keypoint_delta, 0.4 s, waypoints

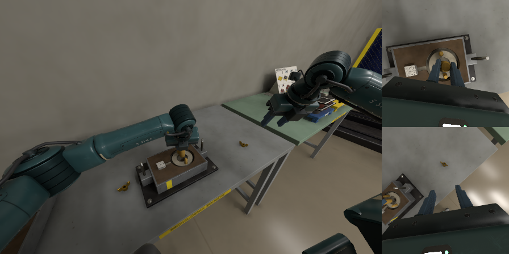R 290 235 387, 0 90 44, 100 1 0, 48. L -37 355 394, -6 89 45, 99 0 15, 23. Base. Camera 477, 0 55 84, 100 0 0

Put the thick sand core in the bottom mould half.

L499523499495500501506500503 B500500500
